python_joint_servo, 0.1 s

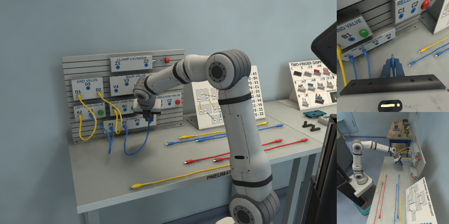R joints 31 13 103 -41 44 72, 494 -380 138, 12 -60 -79, -98 -20 0, 13. Torso joints 340. Base. Camera 149 679 606, 22 -90 -37, -97 -24 0
arm.servo_j([0.544, 0.224, 1.802, -0.713, 0.763, 1.260])
arm.gripper.move(0.013)
torso.move(0.340)
base.move(0.000, 0.000, 0.000)

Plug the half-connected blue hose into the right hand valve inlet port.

arm.servo_j([0.537, 0.244, 1.755, -0.631, 0.667, 1.038])
arm.gripper.move(0.000)
